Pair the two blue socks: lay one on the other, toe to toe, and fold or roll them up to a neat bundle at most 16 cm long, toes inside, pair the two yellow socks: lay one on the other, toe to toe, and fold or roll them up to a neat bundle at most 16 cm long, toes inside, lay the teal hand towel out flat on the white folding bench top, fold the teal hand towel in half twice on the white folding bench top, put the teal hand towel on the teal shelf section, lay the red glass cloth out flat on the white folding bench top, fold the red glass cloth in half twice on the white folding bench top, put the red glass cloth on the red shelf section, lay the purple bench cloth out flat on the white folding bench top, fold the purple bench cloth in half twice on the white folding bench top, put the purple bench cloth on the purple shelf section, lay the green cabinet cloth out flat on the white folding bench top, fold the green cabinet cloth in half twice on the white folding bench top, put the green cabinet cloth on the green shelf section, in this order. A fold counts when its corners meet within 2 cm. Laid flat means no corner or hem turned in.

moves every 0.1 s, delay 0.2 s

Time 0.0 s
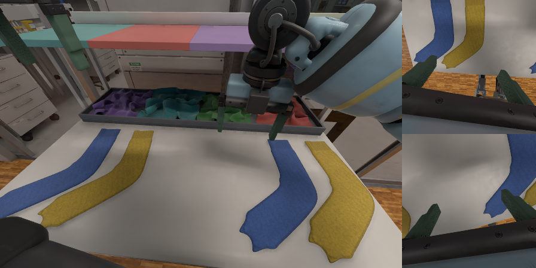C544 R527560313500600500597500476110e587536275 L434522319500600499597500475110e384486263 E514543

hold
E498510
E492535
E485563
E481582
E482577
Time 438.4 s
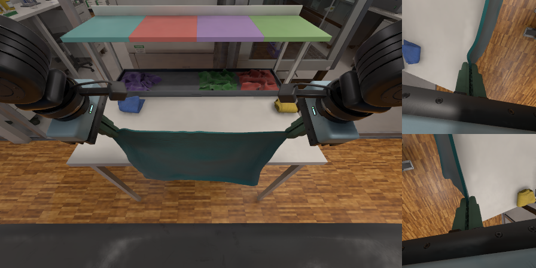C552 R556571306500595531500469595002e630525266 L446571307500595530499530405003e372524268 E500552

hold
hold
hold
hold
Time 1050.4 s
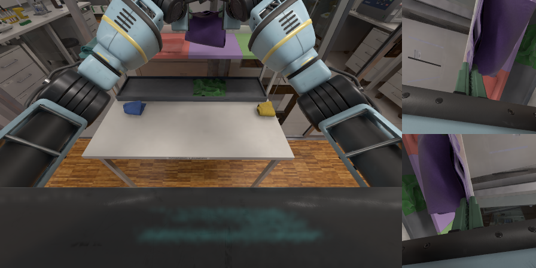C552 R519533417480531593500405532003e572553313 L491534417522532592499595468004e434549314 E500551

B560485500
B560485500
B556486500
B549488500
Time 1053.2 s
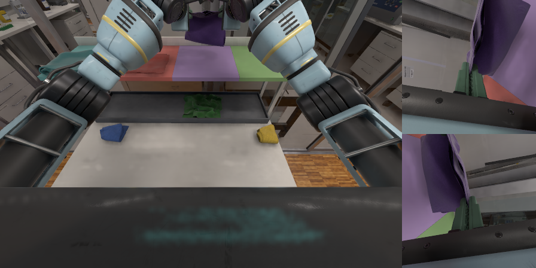C552 R519534417480531593500405532003e571553311 L491535417522532592499595467004e434549312 E500552

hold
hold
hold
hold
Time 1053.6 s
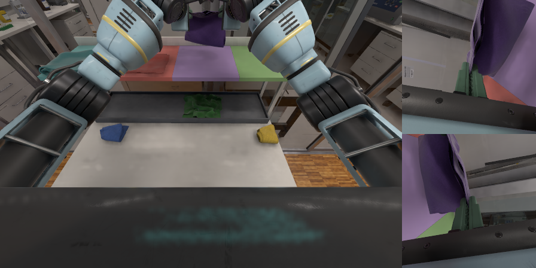C552 R519534417480531593500405532003e571553311 L491535417522532592499595467004e434549312 E500552

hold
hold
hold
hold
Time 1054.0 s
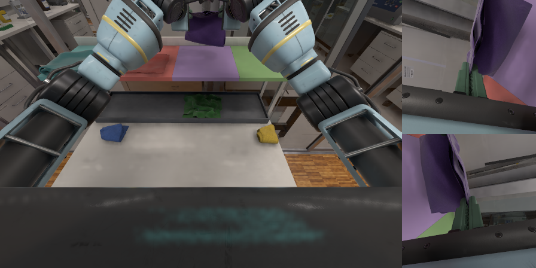C552 R519534417480531593500405532003e571553311 L491535417522532592499595467004e434549312 E500552

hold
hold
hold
R500503500 L500502499
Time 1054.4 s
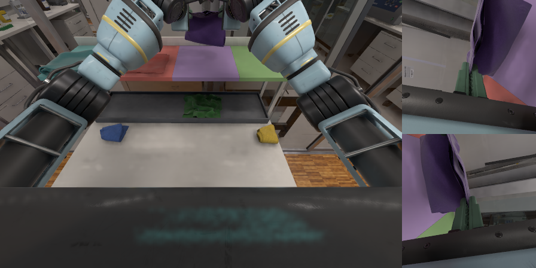C552 R519534417480531593500405532003e571553311 L491535417522532592499595467004e434549312 E500552

R501507499 L500506499
R502513499 L500511499
R502516499 L501514499
R502519498 L501516498
R501519497499500500500 L501517496
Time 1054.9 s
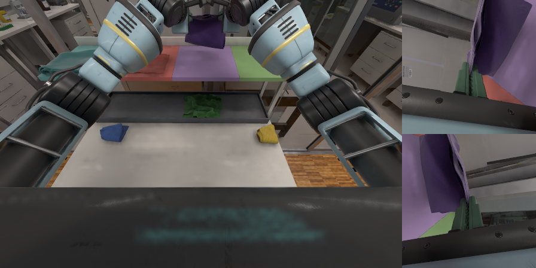C552 R519537416480531593500405532003e572555311 L491537417522532592499595467004e433551312 E500552

R500520495 L500518494499499500500
R500519492498500500500 L500518492
R500520490498500500500 L500519490498500500500
R500519489497500500500 L501519488497500500500
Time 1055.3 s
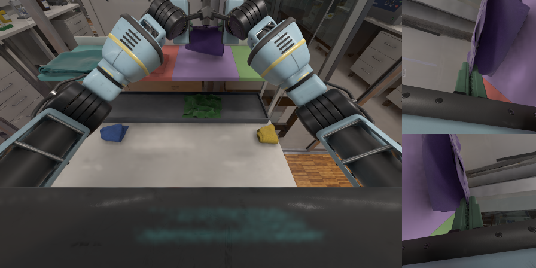C552 R519545415480532593500406533003e574561310 L491545415521533592499594467004e431556311 E500552

R500516489497500500500 L501517489497500500500
R500514490497500500500 L500515490497500500500
R500514491 L499514491
R500513491498500500500 L500513491498500500500
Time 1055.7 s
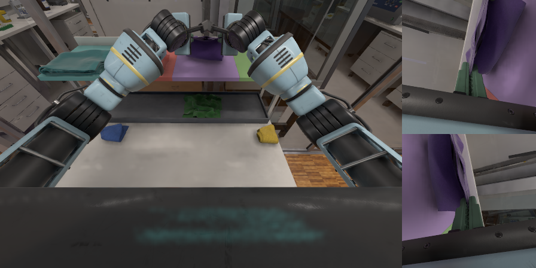C552 R519553410480535591501407536003e577566308 L492552410521536591499593464004e428562310 E500552

R500512491497500500500 L500512491497500500500
R500512491 L500512491497500500500
R500512491498500500500 L500512491498500500500
R500512491497500499500 L500513492498500500500
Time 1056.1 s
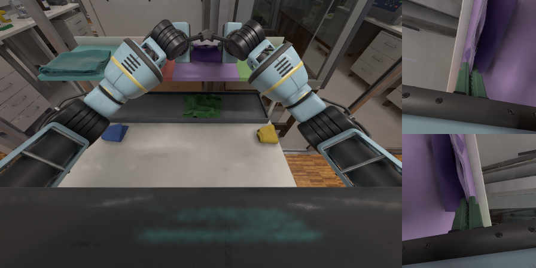C552 R519558406480539590501408540003e579570306 L491558406521539590499592460004e426566309 E500552

R500511492497500500500 L500512492497500500500
R500512492497500500500 L499512492497500500500
R499511492 L500511493498500500500
R499510492498500500500 L500510493498500500500
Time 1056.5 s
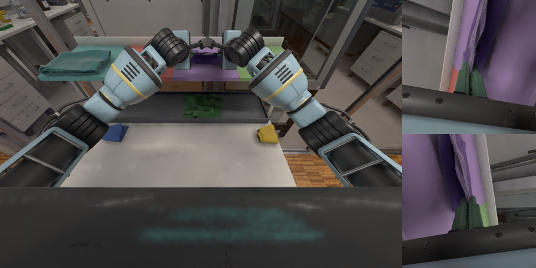C552 R519563403480542589500410543003e581573305 L491563403521542588499590457004e424569308 E500552

R500509493498500500500 L500509493498500500500
R501508494498500500500 L499508494498500500500
R500509494498500500500 L500508494498500500500
R500508494498500500500 L500507494498500500500
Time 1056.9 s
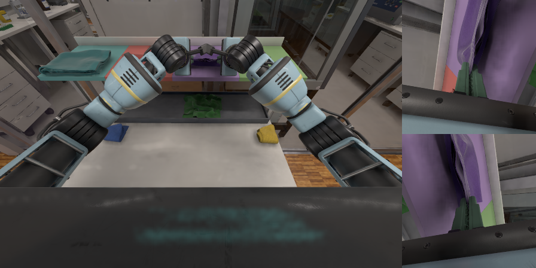C552 R519568399480545587500411546003e582575304 L491568399521545587499589454004e423571307 E500552

R500507495498500500500 L500506495498500500500
R500506496 L500505495
R500504496 L500504495
R500503495 L500504496
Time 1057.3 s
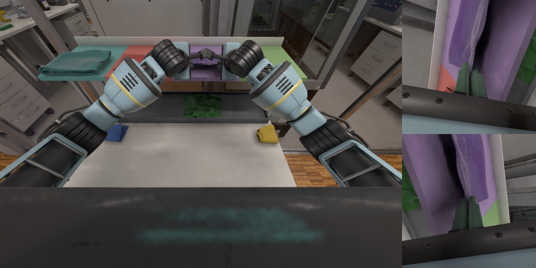C552 R519571397480547586500412548003e583577303 L491571397521547586499588452004e422573306 E500552

R500503496 L500504497
R500503497 L500503497
R500502498 L500503497
R500501498 L500502498
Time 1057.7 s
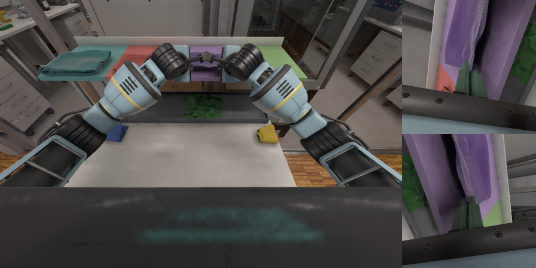C552 R519573395480547586500412548003e584578302 L491572395521547586499588452004e421575305 E500552

hold
hold
hold
R500499501499500500514 L500500500499500500514
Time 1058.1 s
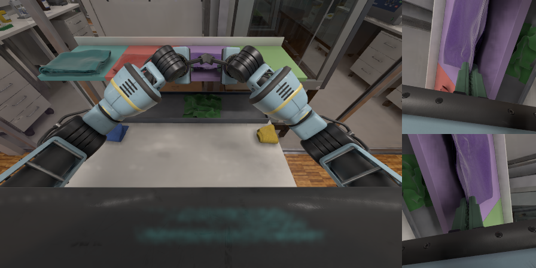C552 R519573394480547586500412548003e584579301 L491573394521547586500588452004e421575305 E500552

R500498502499501500512 L500499501499501500511
R500497502 L500498502
R500498502500500500506 L500500501499500501506
R500496503 L500497502
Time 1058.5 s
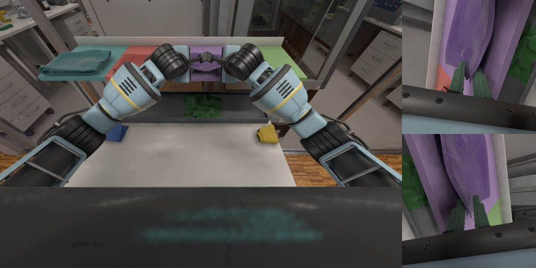C552 R519573395481548586501413549015e584578302 L491572395522548585499587451014e421575305 E500552

R500497502499500500507 L500499502499500500508
R500496502 L499498502
R500498501 L499500501
R500498500 L500499500
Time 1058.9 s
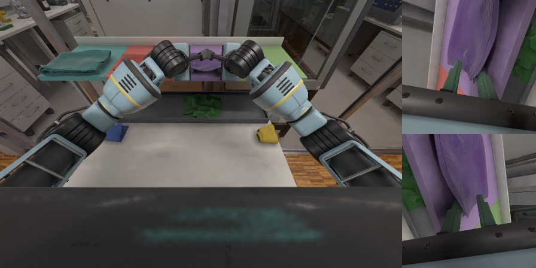C552 R519571396481548586501413549028e583577303 L491571396522548585499587451028e421574306 E500552

R500498498 L500499498
R500498495 L499499495
R500499492500500500504 L499499492
R499500490 L500499491
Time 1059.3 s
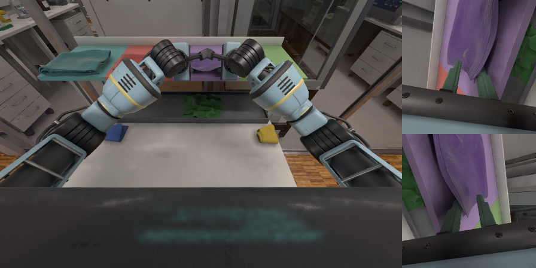C552 R519570395481548585501413549028e583577302 L491571395521548585499587451029e421573305 E500552

R500501490 L501500490500500500505
R500501490 L500500490
R500500489 L500500489
R500498487 L500499487499500500497
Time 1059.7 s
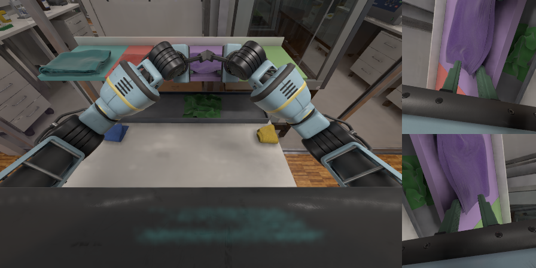C552 R519570391480548586501413549032e585578302 L491570391521548585499587451033e420574305 E500552

R500497486 L500498485
R500497487499500500503 L500497486499500500500
R500498489 L500497489
R500499494499500500496 L500498495499500500500
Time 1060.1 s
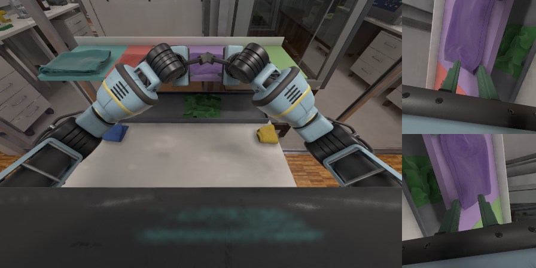C552 R519569385480548585501413549032e587579301 L491570385522549585499587450031e418576304 E500552

L500500499
hold
hold
hold
hold
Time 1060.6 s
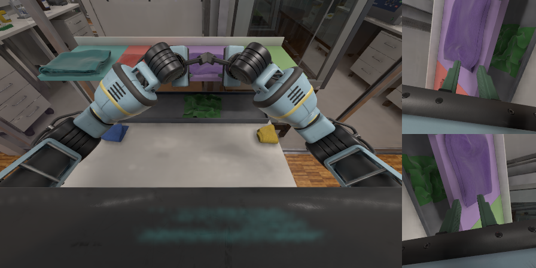C552 R519569383480549585501414550030e587579300 L491569383521550584499586449031e417576304 E500552

hold
hold
L501500499
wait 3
B496501500
B484502498
B472503497
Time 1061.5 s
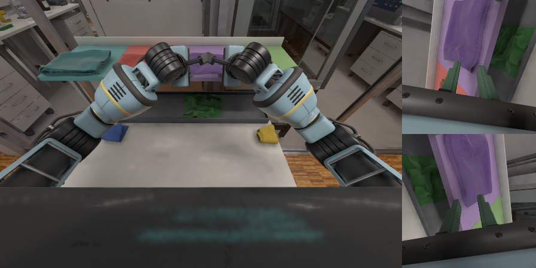C552 R519569383480549585501414550030e587579300 L491569383521550584499586449031e417576304 E500552

B468503497
B477502498
hold
hold
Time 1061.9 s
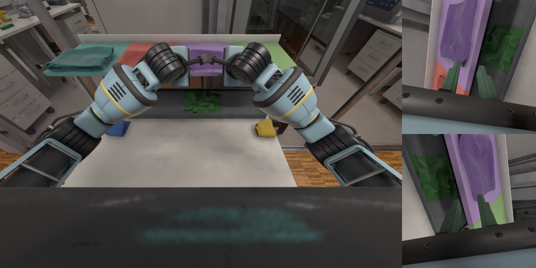C552 R519568383480549585501413550030e588580303 L491568383522549584499586450031e417576307 E500552

hold
hold
hold
hold
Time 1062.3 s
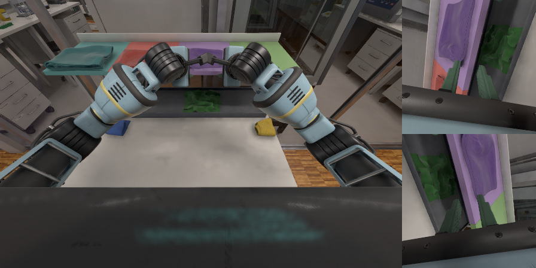C552 R519570383481550585501414551030e587579299 L491570382521550584499586449031e417576302 E500552

hold
hold
hold
hold
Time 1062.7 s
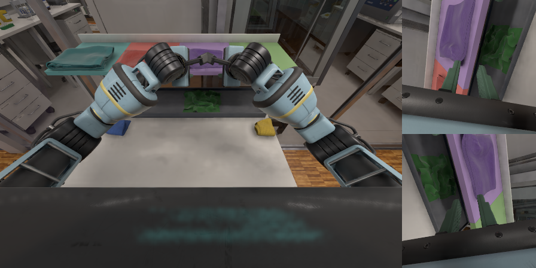C552 R519569383480549585501414550030e587579300 L491569383521550584499586449031e417576303 E500552

R500503500 L500503500
R500513502499500500500e500511503 L500513501499500500500e501512503
R500523502498500500500e500522507 L500523502498500500500e501524507
R500530501498500500500e501532510 L500530502498500500500e501534511
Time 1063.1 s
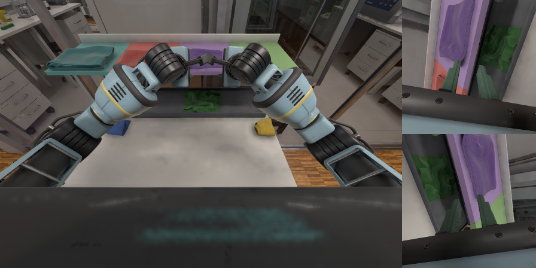C552 R519570383480549585501414550030e587580300 L491570383522550584499586449031e417576304 E500551

R500525500500500500500e501532511 L500525501500500500500e501535511
R500524500e501532509 L500524499e501534509
R500520500e500529509 L500520499e501531509
R500517500e499527509 L500517500e502528509
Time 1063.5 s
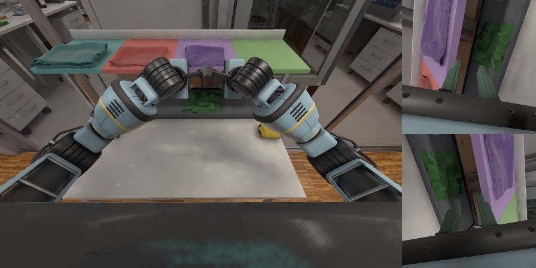C552 R519575372480552583501415553030e588583292 L491575372521552582499585447031e417580295 E500552

R500516499e499526509 L500517500e502527509
R500517499e499526508 L500517500e502527508
R500517500e499525507 L500516500501500500500e502526507
R500515500501500500500e498524507 L500515500e502524507
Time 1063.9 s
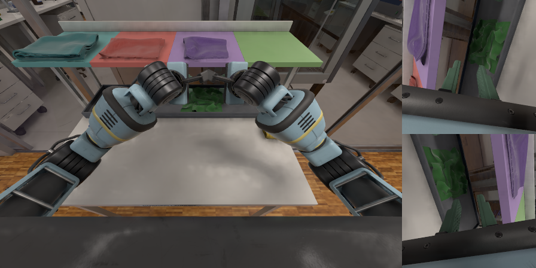C552 R519572363480551584501415552030e588585287 L491572363521552583499585447031e418582290 E500552

R500516500e499524506 L500516499e502524506
R500516500501500500500e499523506 L500517499e502524505
R500516500e499522505 L500515500501500500500e503523505
R500515499501500500500e498522505 L500515500e503523505
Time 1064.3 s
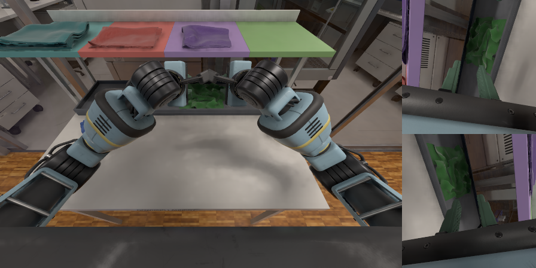C552 R519569358480551584501414552030e587585285 L491569358522551583499585448031e419583288 E500552

R500510499e498519507 L501510500501500500500e503520506
R499505500501500500500e498511506 L500505500501500500500e503512505
R500501500 L500501500
R500499500 L500499500
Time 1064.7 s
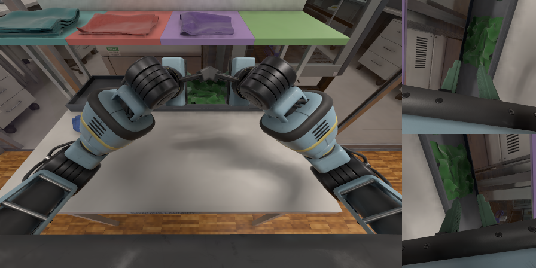C552 R519564354480550585501414551030e587584283 L491564354522550584499586449031e420582287 E500552

hold
hold
hold
R500502500499501501504 L499502500499499499500
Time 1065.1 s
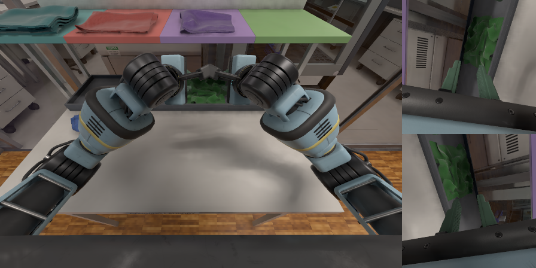C552 R519563354480549585501414550030e586584284 L491563354522550584499586449031e420583287 E500552

R501502501498502502503 L499503500498498498504
R501504501497503504500 L498504501497496496500
R502506502496505506500 L496505502496494494500
R504507503495507507500 L495506503495492492500
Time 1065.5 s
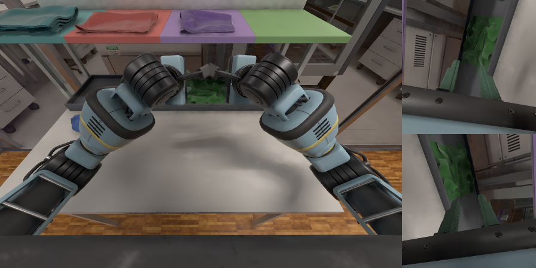C552 R520564354481550584504415552033e586584284 L491564354521551583502585448035e421583287 E500552

R505507503494508509500 L495508503493491491500
R504509503492509510500 L495510504492490489500
R504510504492510511504 L494510504492489488503
R504510504492511511500 L493510504492489488500
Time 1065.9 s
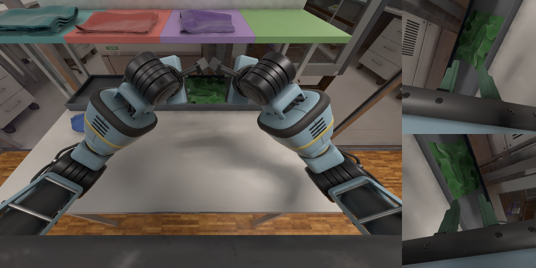C552 R521567355483555582519420557033e583586284 L488567355518556581519579442035e423585286 E500552

R504510504492511511504 L492510504491488488497
R504511504491511511500 L493511504491488488500
R504511505492511512500 L494511504492488488500
R503510505493511511500 L494511504493488489500
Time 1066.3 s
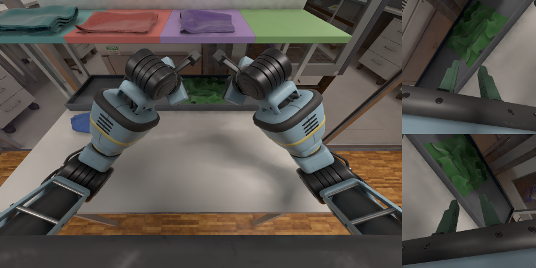C552 R523571357486562577541433562038e579589283 L485571357515563576543565438035e427588285 E500552

R502509504493511510503 L494510504493488490500
R501509504494510509500 L495509505494489490500
R501509504494510509500 L495508505495490491505
R501508504495510508500 L495508504495490492500
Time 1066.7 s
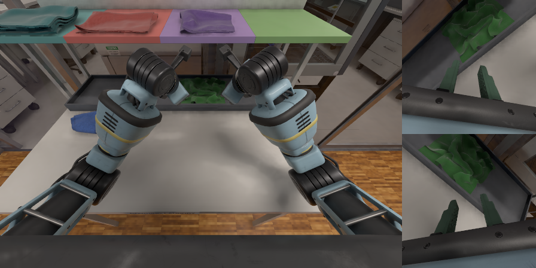C552 R524575359488568572561448560041e574591283 L483575359513569571563550441035e431591284 E500552

R500508504496510507500 L496508504495489492500
R500509505496510507500 L496508505495489492500
R500508505496510508505 L495508505496489493500
R501508505496511507500 L495508505496489493500
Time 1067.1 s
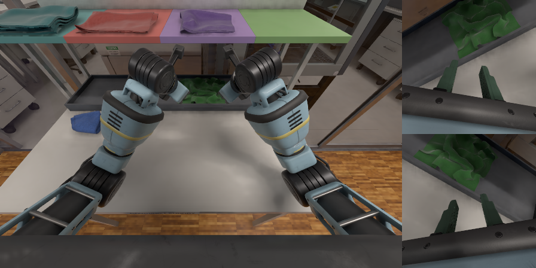C552 R524579361490572569575460553041e569592282 L481579361511573568577537448040e435592283 E500552

R500508505496511507500 L495508505496489493500
R500509505496510507500 L496508505496490493500
R500509505496510506500 L497509505496490494500
R500508506496510506500 L497509506497490494500
